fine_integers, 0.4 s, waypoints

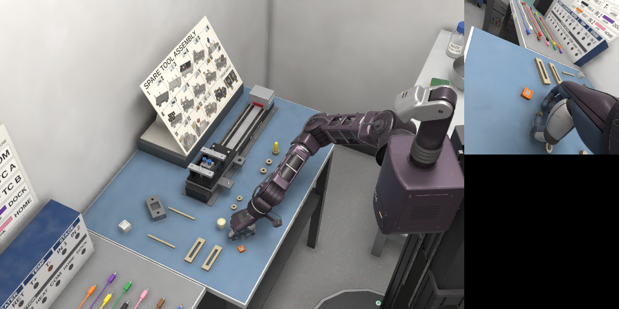R 471 -128 853, 0 0 -100, 97 26 0, 10, tips 14 23 91, 14 55 92, 6 36 62, -8 33 56, -18 32 50. Base. Camera 513 865 2391, -1 -66 -75, -100 4 -2
47144,-12816,85303,19143,24900,-25,1015,1435,2308,9074,1441,5537,9165,558,3628,6193,-847,3333,5586,-1809,3231,4991,0,0,0

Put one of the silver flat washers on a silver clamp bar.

47146,-12827,85311,19142,24898,-25,265,1437,2540,9084,1585,4657,9182,556,3631,6187,-851,3341,5600,-1784,3224,4983,-6,3,-1
